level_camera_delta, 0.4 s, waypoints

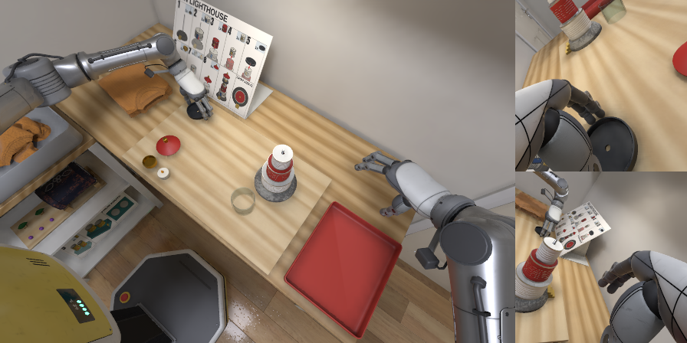R 272 478 192, -9 96 26, -33 -28 90, 95, tips 10 -4 134, 26 107 135, 7 106 135, -11 43 71. L -213 712 611, 0 100 0, -80 0 60, 86, tips 10 0 134, 26 -102 136, 7 -102 136, -11 -43 71. Base. Camera 1537, 3 90 44, 100 -3 0

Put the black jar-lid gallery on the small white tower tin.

R500500500500500500499t500501500i500499500m500500500r500500500 L499500500500500500477t501492500i500504500m500506500r500500500 B500500500
